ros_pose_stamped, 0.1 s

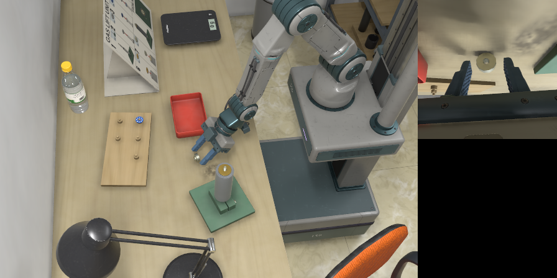R 524 169 29, 60 22 -77, -35 94 -1, 46. Camera 625 968 1341, -9 -54 -83, -99 13 2
pose: {position: {x: 0.5236, y: 0.1689, z: 0.0288}, orientation: {x: -0.170, y: 0.925, z: 0.056, w: 0.334}}
gripper: {position: 0.0461}

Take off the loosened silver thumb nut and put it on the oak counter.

pose: {position: {x: 0.5248, y: 0.1680, z: 0.0194}, orientation: {x: -0.170, y: 0.925, z: 0.056, w: 0.334}}
gripper: {position: 0.0061}
